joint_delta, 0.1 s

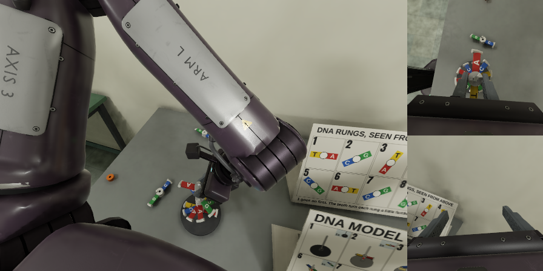R joints 35 108 -42 65 3 58 -105, 509 -668 456, 91 36 -20, 41 -80 43, 110. L joints 141 6 -120 129 -68 42 116, 296 126 205, -9 45 -89, 98 19 0, 27. Torso joints 689. Base. Head 26 47. Camera 125 32 620, 61 30 -73, 44 -90 0

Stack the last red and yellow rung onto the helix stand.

R500500500500500500500500 L492496498500503491506473 B500500500 E500500
